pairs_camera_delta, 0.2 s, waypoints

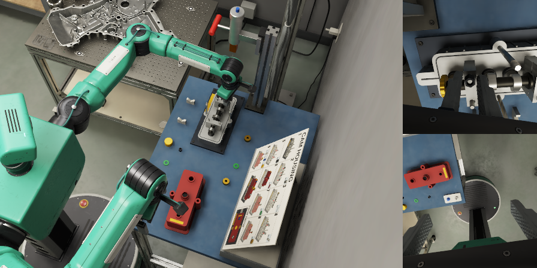R -125 199 1198, -1 48 88, -34 82 -45, 110. L 108 -135 1855, -1 48 88, -57 72 -39, 21. Base. Camera 1672, 1 -48 -88

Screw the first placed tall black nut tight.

R: position x=+0 y=+0 z=+0 rotation rx=+0.0 ry=+0.0 rz=+0.0 | L: position x=+0 y=+0 z=+0 rotation rx=+0.0 ry=-12.9 rz=-23.9 | base forward=+0 left=+0 turn_left=+0.0
